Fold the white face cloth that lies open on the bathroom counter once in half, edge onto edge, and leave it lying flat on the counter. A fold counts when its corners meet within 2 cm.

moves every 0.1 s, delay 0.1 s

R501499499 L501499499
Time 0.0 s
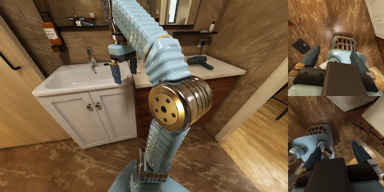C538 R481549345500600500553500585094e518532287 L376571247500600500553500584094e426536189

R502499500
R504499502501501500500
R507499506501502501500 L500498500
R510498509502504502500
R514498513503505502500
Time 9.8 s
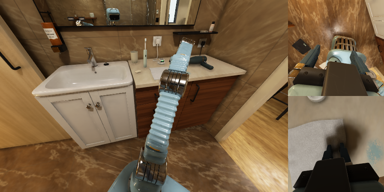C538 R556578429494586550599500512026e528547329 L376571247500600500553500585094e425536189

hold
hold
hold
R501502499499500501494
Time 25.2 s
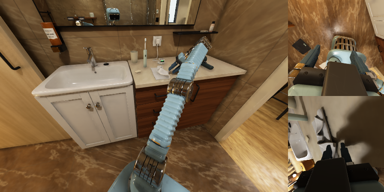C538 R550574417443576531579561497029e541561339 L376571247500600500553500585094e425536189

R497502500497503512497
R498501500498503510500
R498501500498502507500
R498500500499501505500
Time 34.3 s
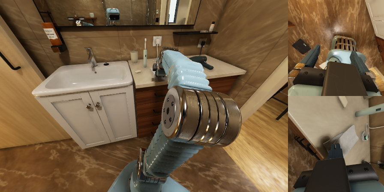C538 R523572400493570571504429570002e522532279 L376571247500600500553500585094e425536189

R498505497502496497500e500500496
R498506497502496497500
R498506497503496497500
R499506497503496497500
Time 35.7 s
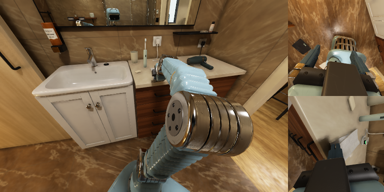C538 R521577398491567574492426567002e523533276 L376571247500600500553500585094e425536189

hold
hold
R500498499500500500505
hold
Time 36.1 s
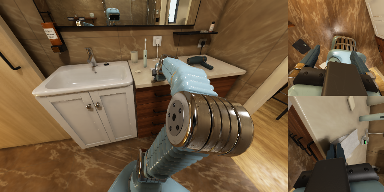C538 R521577398491567574493426567009e524533276 L376571247500600500553500585094e425536189

R500497499501500500504
R500496498
R501496497500500500500
R501497495
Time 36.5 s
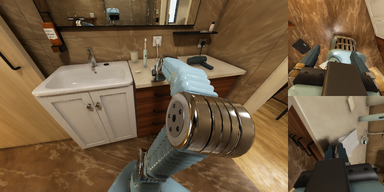C538 R521576398491567574493425566018e523533275 L376571247500600500553500585094e425536189

R502497494
R501497492
R501496490
R502496488
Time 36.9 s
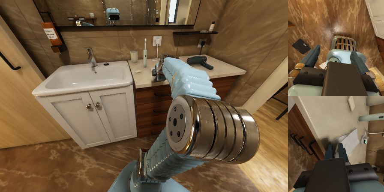C538 R521575396491567574493426567018e523533273 L376571247500600500553500585094e425536189

R503494487
R503493485
R502492485500500500506
R502491487500501500500
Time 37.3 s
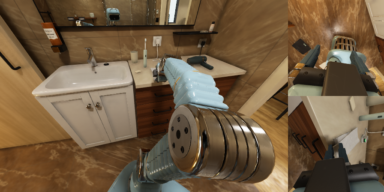C538 R522574391491567574493426567018e523534268 L376571247500600500553500585094e425536189

R502490490499503502512
R502489492498505504500
R502488493497509506518e486498498
R501487494496512508500
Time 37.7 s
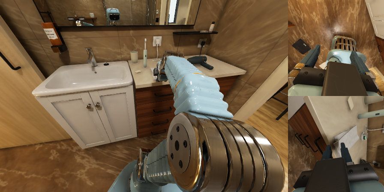C538 R522570387492568573498427568036e522535265 L376571247500600500553500585094e425536189

R501487496495514510506
R501487499495514510500
R501486500495515510506
R501486500495515511500
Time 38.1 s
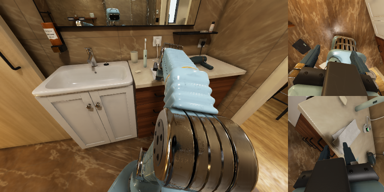C538 R523565386497572570521432571048e516533266 L376571247500600500553500585094e425536189

R501486500495515511506
R501486501494515511500
R500486502494515510506
R499486504495515510500e488498518
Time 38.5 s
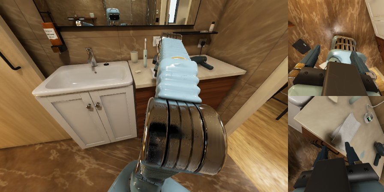C538 R523560386500576564545442568060e511532270 L376571247500600500553500585094e425536189

R499486505495516511507
R500486506495516511500
R501487507495515511506
R500488508495515510500
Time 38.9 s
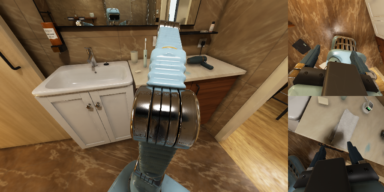C538 R522555388502581559566455560073e507531278 L376571247500600500553500585094e426536189

R499489509495515510506
R499489509495515511500
R499490509495515511505
R500491509495515511500
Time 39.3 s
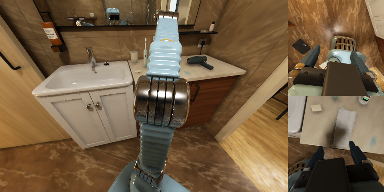C538 R522551392501585552583470547084e508531287 L376571247500600500553500585094e426536189

R500493508495515510504
R500496508495515510500
R499497507495515510503
R499498506495514511500
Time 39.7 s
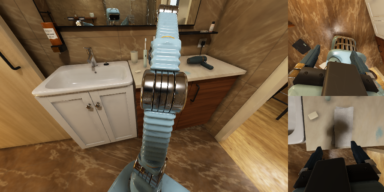C538 R521549396499589546594485530091e510532297 L376571247500600500553500585094e425536189

R499497504496513509500
R500498503497511507500
R500499502498507505503
R500499501499504504500
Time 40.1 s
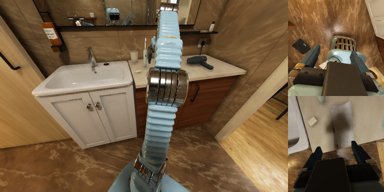C538 R521549397497591542599497514094e513533303 L376571247500600500553500585094e425536189

R500499501499502502500
hold
hold
hold
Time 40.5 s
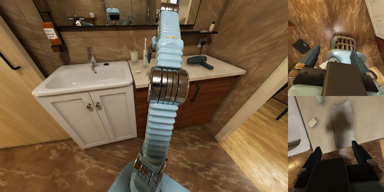C538 R521549398495591541599500511094e514534305 L376571247500600500553500585094e425536189

R502500499500500500497
R503502500500500500487
R506505501
R509507501499500500486
R512512502
